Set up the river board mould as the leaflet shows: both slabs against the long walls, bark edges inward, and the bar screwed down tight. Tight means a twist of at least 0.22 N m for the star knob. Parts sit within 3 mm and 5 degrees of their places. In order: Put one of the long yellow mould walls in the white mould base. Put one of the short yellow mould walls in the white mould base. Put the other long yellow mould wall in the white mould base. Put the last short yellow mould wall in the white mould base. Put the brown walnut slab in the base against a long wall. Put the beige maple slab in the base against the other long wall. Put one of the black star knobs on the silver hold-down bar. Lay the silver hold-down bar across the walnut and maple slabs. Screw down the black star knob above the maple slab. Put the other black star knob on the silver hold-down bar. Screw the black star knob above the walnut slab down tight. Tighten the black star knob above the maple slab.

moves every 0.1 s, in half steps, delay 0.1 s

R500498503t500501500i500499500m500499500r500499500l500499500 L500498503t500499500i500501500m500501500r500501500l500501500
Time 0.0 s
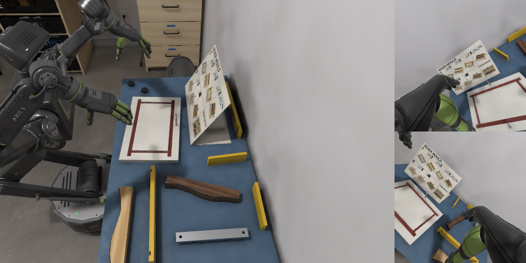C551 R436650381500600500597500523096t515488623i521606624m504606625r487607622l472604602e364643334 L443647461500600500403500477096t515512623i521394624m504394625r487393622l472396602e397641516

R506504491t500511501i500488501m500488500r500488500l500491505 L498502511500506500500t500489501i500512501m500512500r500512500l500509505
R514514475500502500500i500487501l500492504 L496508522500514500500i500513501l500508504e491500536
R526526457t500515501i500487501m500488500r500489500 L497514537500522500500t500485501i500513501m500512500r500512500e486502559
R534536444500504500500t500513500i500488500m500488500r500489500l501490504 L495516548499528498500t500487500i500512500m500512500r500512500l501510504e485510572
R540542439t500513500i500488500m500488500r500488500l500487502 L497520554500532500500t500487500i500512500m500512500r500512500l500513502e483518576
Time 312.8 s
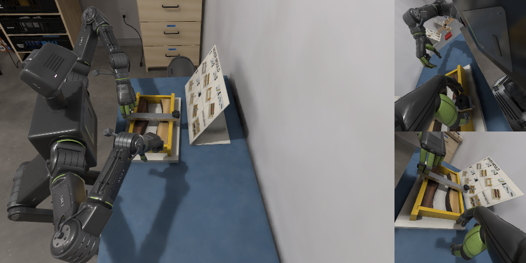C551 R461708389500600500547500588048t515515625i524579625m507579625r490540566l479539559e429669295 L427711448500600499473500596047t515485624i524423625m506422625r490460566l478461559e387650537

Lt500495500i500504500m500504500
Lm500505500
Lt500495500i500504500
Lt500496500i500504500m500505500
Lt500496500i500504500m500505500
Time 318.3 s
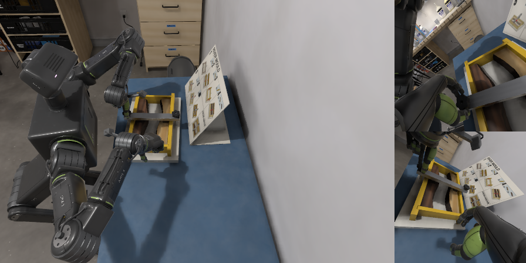C551 R461708389500600500547500588048t515515625i524579625m507579625r490540566l479539559e429668295 L427712448500600500523500403036t517479625i523427625m506428625r490457556l478458551e435651494

Lt498505500r500502507l500501504
Lt499501500r500501504l500501503
Lr500499504l500500502
Lr500500502l500500502
Lt500499500r500500502l500500502
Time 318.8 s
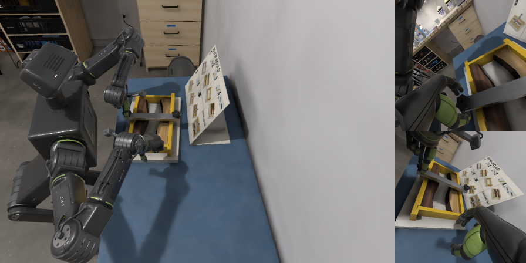C551 R461708389500600500547500588048t515515625i524579625m507579625r490540566l479539559e429668295 L427712448500600500524500403048t515485624i523422625m506423625r490458563l478461556e435650494

hold
L500498503500496500500r500501501l500500502
L500498503498474501500r500501501e495494503
L498498501498446501500
L498498501500422500500r500500501l501500501e487494519
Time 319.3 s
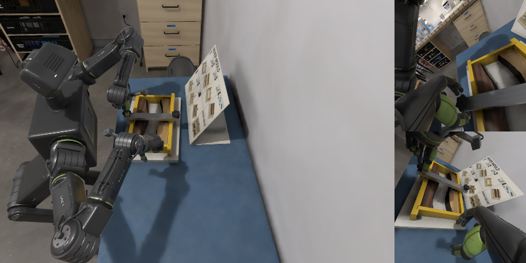C551 R461708389500600500547500588048t515515625i524579625m507579625r490540566l479539559e429668295 L427712448500600500537500407047t515484624i523422625m506423625r490460565l478461558e435650495

L500500503500406500500
L500498503500398500500e477496543
L498498501500398500500
L498498501500398500500e464496556
L498500501497398500500
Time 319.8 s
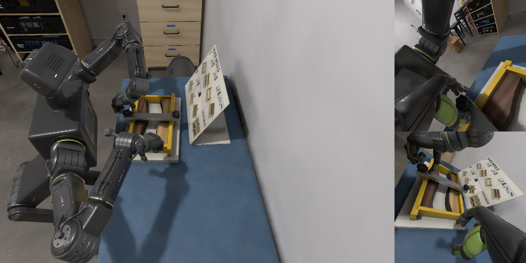C551 R461708389500600500547500588048t515515625i524579625m507579625r490540566l479539559e429668295 L427712448500600501599500483047t515484624i523422625m506423625r490460566l479461559e427649508

L498498501499398498500e461530580
L498496501500398500500e461552587
L498498501498398501500
L497498502500398500500
L497498502500398500500
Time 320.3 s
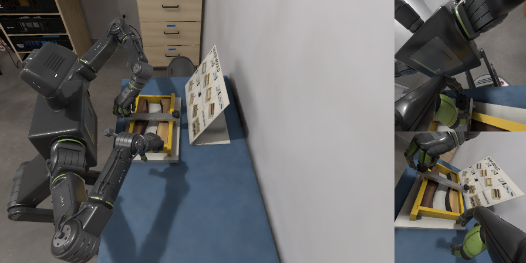C551 R461708389500600500547500588048t515515625i524579625m507579625r490540566l479539559e429668295 L427712448500600500575500566047t515484624i523422625m506423625r490460566l479461559e417656525

L497498502499396498500e407490549
L498498501499396498500
L498498501500402500500e408470519
L497498500498420501500
L499498498499442498500e456484504
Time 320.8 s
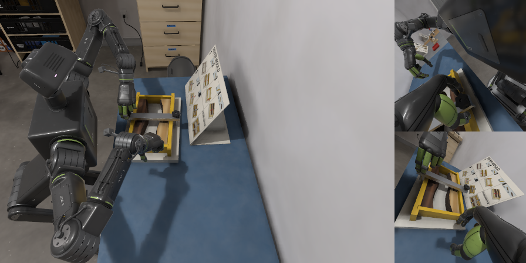C551 R460708389500600500547500588048t515515625i524579625m507579625r490540566l479539559e429668295 L427712448500600500490500600047t515484624i523422625m506423625r490460566l479461559e393652537

L500498500500470500500
L501498502500490500500
L501500502
hold
Lt500495500i500505500m500504500
hold
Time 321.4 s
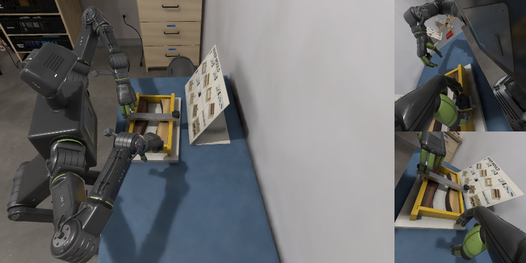C551 R461708389500600500547500588048t515515625i524579625m507579625r490540566l479539559e429668295 L427712448500600500471500596047t515484624i523422625m506423625r490460566l479461559e387650537

Lm500504500
Lt500496500i500504500m500504500
Li500504500m500504500
Lt500497500i500501500m500499500
Lt500497500i500499500m500499500
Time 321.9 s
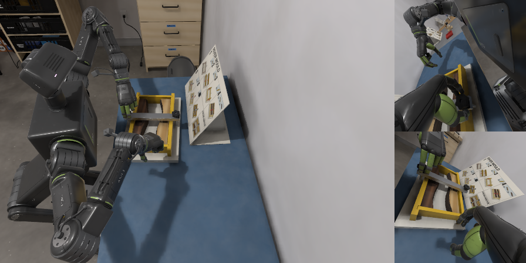C551 R461708389500600500547500588048t515515625i524579625m507579625r490540566l479539559e429668295 L427711448500600500471500596036t515478624i523428625m506428625r490460566l479461559e387650537

Lt500496500
hold
Lt499496500
Lt500498500i500502500m500502500
Lt501490497i500506499m500506498r500500498l500500499
Lt502482494i499510498m500510497r500500497l500500497
Lt502479493i499511497m500511496
Lt502479494i499511498r500500497
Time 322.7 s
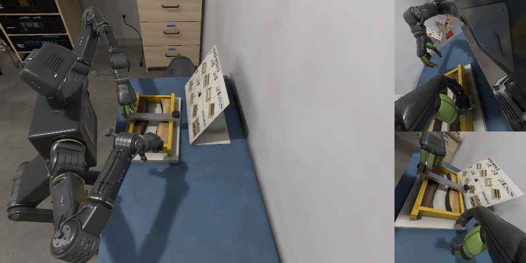C551 R461708389500600500547500588048t515515625i524579625m507579625r490540566l479539559e429668295 L427712448500600500471500596030t516473624i524428625m506428625r490460564l479461557e387650537

L500498500500504500500m499511497r500500497l501499498
L500498500500526500500l501499498
L500498500500550500500r500500497l501499498
L501500502500574500500m500510497l500500498e563532495
L500500500500592500500r500499497l500500498
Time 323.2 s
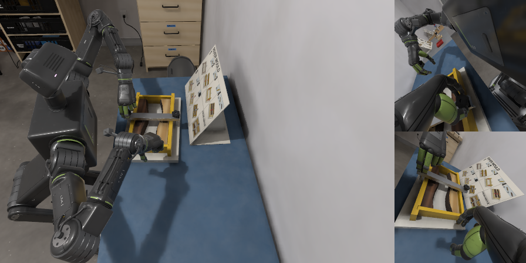C551 R461708389500600500547500588048t515515625i524579625m507579625r490540566l479539559e429668295 L427712448500600500497500600029t516473624i524428625m506429625r490460560l479460554e392653538

L500500500500600500500e590522468
L498500501500602500500t500479493r500499498l500499498
L497500500500602500500e589508446
L497500500500596500500m500509497r499499498
L497500500500578500500e560502447
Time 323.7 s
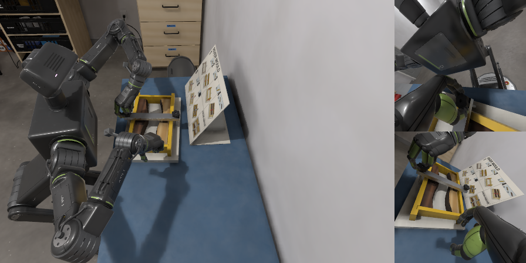C551 R461708389500600500547500588048t515515625i524579625m507579625r490540566l479539559e429668295 L427712448500600499584500554028t518473624i524429625m506430625r490458557l479459551e419659526

L496498501500558500500
L494498499502532499500t495480494r500499499l500499499
hold
Lt491480493i499506498
hold
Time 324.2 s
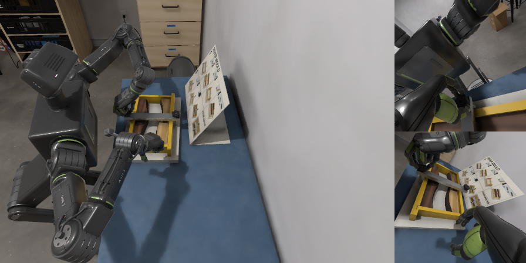C551 R461708389500600500547500588048t515515625i524579625m507579625r490540566l479539559e429668295 L427712448500600500596500529026t522472624i523432625m505431624r490457556l478458550e425660520

Lt491476491i499508498m501509497
Lt492470488i499511497m501511496
Lt491470488m501512496
hold
L496498498500502500500t490470487
L496498498500510500500
L496498498502518499500
L494498499502528499500t488471488
L494498499499536498500e519496474
L496498501499538498500t486471488i499511497
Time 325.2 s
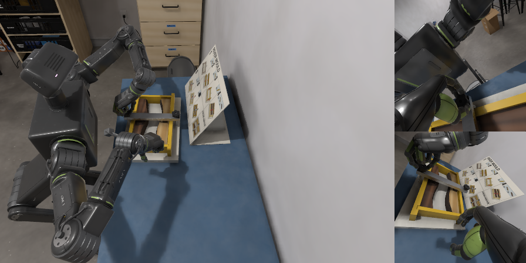C551 R461708389500600500547500588048t515515625i524579625m507579625r490540566l479539559e429668295 L428712448500600500598501517024t523471624i523432625m505431624r490457556l478458550e427660517

L494498502502538499500t483471487
L495498503502532499500
L497498502502526499500
hold
hold
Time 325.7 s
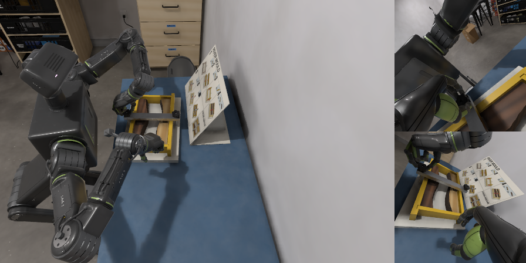C551 R461708389500600500547500588048t515515625i524579625m507579625r490540566l479539559e429668295 L428712448499600500599501489022t529469623i523431625m504433624r490457556l478458550e432661512

Lt487478492i500509498m502509497
Lt495493498i500503499m501503499
Lt500501500i500499500m500499500
Lt499503500i500497500m500496500
Lt498505500i500495500m500494500
Lt492518501i500486500m501484500r500501504l500502503
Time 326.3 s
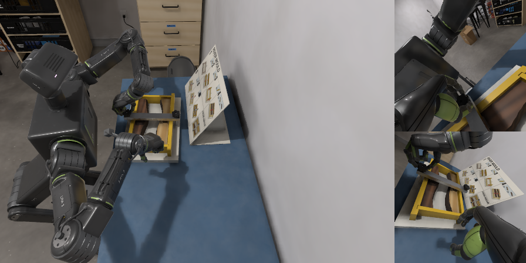C551 R461708389500600500547500588048t515515625i524579625m507579625r490540566l479539559e429668295 L427712448499600500599501487025t531471623i524430625m503431624r490457556l478458550e432661512

Lt486521501i500491501m502484501r500501503
Lt487514501m503492501r500502507l501502506
Lt492504500m502500500r500501504l500501503
Lt497498500m501503500l501502503
Lt499498500r500500502l501501503
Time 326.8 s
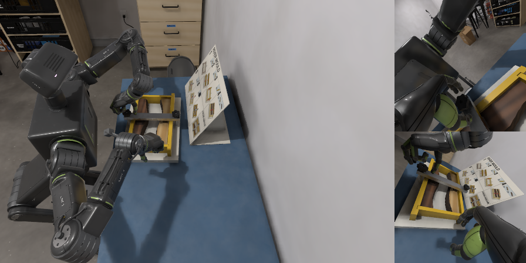C551 R461708389500600500547500588048t515515625i524579625m507579625r490540566l479539559e429668295 L427712448500600500599500486057t517490624i524419626m506417625r490459562l479460556e432661511

Lr500500502l501500503
Lt499500500r500500502
Lr500500502
Ll500500501
hold
Lr500500501
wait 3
L497500502
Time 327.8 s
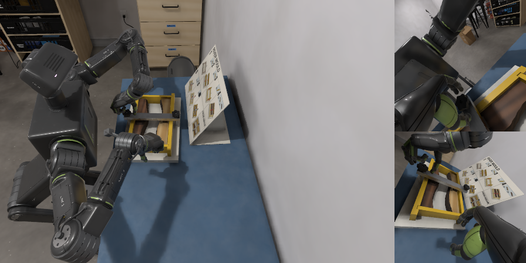C551 R461708389500600500547500588048t515515625i524579625m507579625r490540566l479539559e429668295 L427712448500600500599500487054t515488624i524419626m506418625r490459566l479461560e432661511

hold
L497498502
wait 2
L500476503e493484497
L501454502
L500460500500488500500
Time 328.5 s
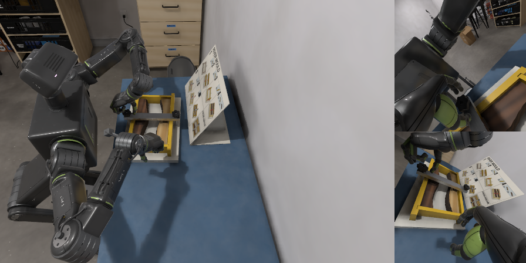C551 R461708389500600500547500588048t515515625i524579625m507579625r490540566l479539559e429668295 L427708448500600500599500487054t515488624i524419626m506418625r490459566l479461560e431658511

L503476500500474500500
L510488503500466500500e480492520
L516494506500464500500
L521494505500464500500
L525494504500464500500
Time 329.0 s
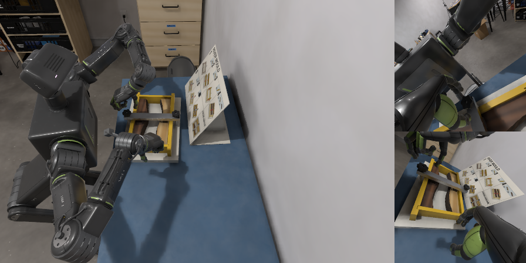C551 R461708389500600500547500588048t515515625i524579625m507579625r490540566l479539559e429669295 L430703448500600500599500510054t515488624i524419626m506418625r490459566l479461560e427656515

L530494503499464498500e487496517
L532496504499466498500
L532496504500466500500
L531498502500464500500
L533498501499464498500
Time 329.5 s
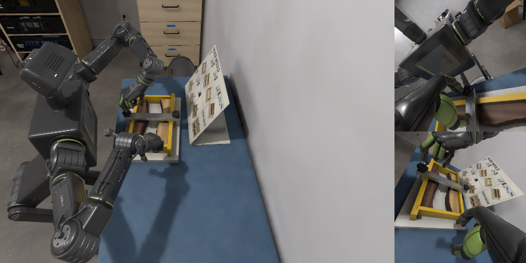C551 R461708389500600500547500588048t515515625i524579625m507579625r490540566l479539559e429668295 L439702449499600500589500546054t515488624i524419626m506418625r490459566l479461560e424657519

L533498501499466498500
L531498502500466500500e495512511
L530498503500464500500
L531498502499464498500
L531498502499464498500
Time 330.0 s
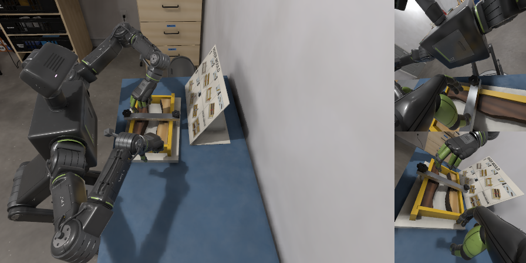C551 R461708389500600500547500588048t515515625i524579625m507579625r490540566l479539559e429668295 L447702449499600500571500571054t515488624i524419626m506418625r490459566l479461560e422659522

L530500501500464500500
L532498500500466500500e499512508
L532498500500466500500
L532498500499464498500
L530498501500464497500
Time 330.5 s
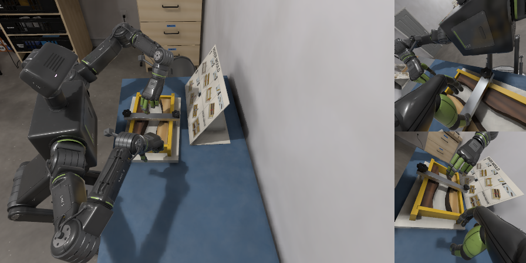C551 R461708389500600500547500588048t515515625i524579625m507579625r490540566l479539559e429668295 L457702449499600500543500590054t515488624i524419626m506418625r490459566l479461560e421661524

L531498502502466499500
L531498502500466500500
L531498502499464498500
L530498503499464498500e490486503
L528498502499466498500
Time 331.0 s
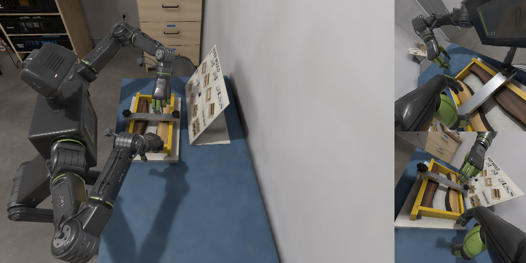C551 R461708389500600500547500588048t515515625i524579625m507579625r490540566l479539559e429668295 L466702449500600500510500600054t515488624i524419626m506418625r490459566l479461560e419660525

L530500501500466500500
L532500500500464500500
L533500498500464500500e496480491
L533500498500464497500
L530500498500464497500
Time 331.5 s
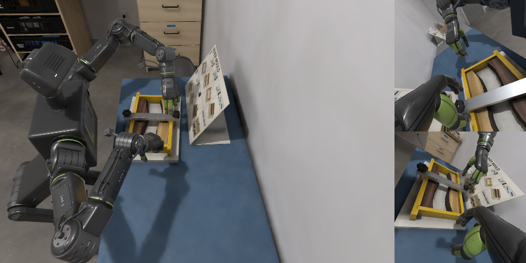C551 R461708389500600500547500588048t515515625i524579625m507579625r490540566l479539559e429668295 L475703449499600500476500597054t515488624i524419626m506418625r490459566l479461560e418655524

L527502496500466500500
L522504496500466500500
L516506498500466497500e490470485
L509512499500470497500
L503518500500478500500
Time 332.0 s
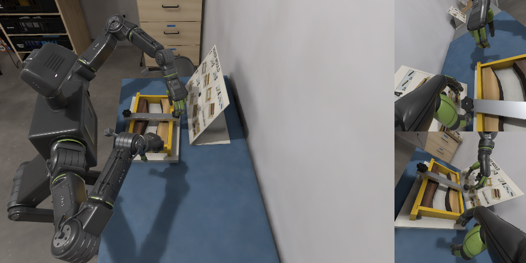C551 R461708389500600500547500588048t515515625i524579625m507579625r490540566l479539559e429668295 L483704448500600500445500584054t515488624i524419626m506418625r490459566l479461560e417649520

L500526503500488500500
L500530503
L498520501
L498506501
hold
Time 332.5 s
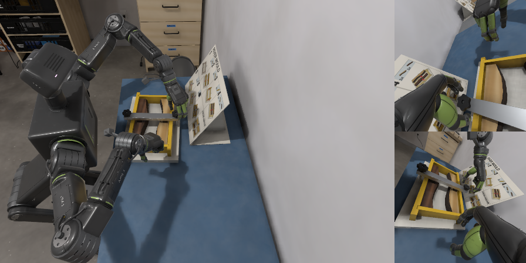C551 R461708389500600500547500588048t515515625i524579625m507579625r490540566l479539559e429668295 L484711448500600500437500577054t515488624i524419626m506418625r490459566l479461560e417648519

hold
L496504501t500495500i500504499m500505500
L494508502
Li500504500
Lt500494500i500503500r500500499l500500499
L498498501t500501500i500499500r500501500l500501500
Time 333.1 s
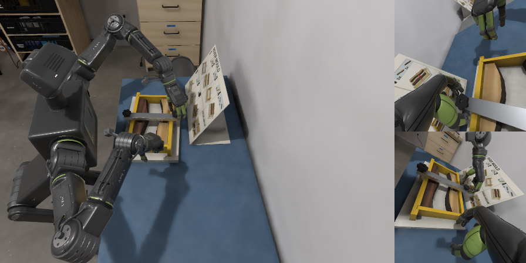C551 R461708389500600500547500588048t515515625i524579625m507579625r490540566l479539559e429668295 L483712448500600500437500577046t515484624i524423625m506423625r490459566l479461560e417648520

Lt500494500i500502500m500503500r500500499l500500499
Lt500497500i500504500m500505500r500500501l500500501
Li500504500
Lt500497500i500504500m500505500
Lt500497500i500504500m500505500
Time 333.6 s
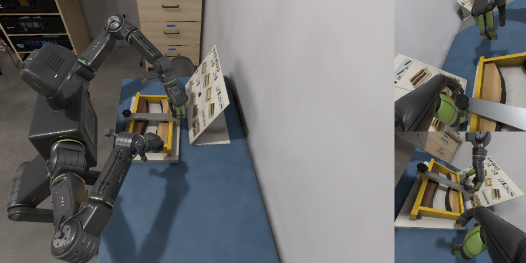C551 R461708389500600500547500588048t515515625i524579625m507579625r490540566l479539559e429668295 L483712448500600500437500577036t515479624i524428625m506428625r490460566l479461560e417648520

Li500504500
Lt499497500i500499500m500499500
Lt500495499i500502500m500503499r500500499l500500499
Lt501482496i499509498m500509497r500500497l500500497
Lt503471490i498516496m500516494l501500497
Lt503469488i498517495m500517493r500500497
Lt503468488i498518495m499518493r500500497l501499497
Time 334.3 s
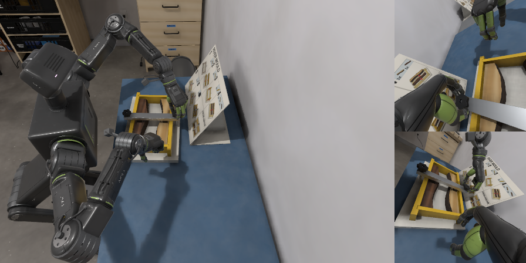C551 R461708389500600500547500588048t515515625i524579625m507579625r490540566l479539559e429668295 L483712448500600500437500577029t515474624i524430625m506430625r490460564l479461557e417648520

hold
Lr500500497
Lr500500497l500500498
hold
Li498517495r500499497l500500498
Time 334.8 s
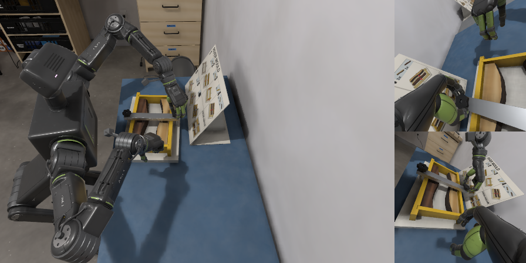C551 R461708389500600500547500588048t515515625i524579625m507579625r490540566l479539559e429668295 L483712448500600500437500577028t515474624i524431625m506431625r490460560l479460554e417648520

L497498502500508500500e502504503
L497498502500518500500
L497498502500528500500r500499498l500499499
L497498502500534500500
L496498501499536498500
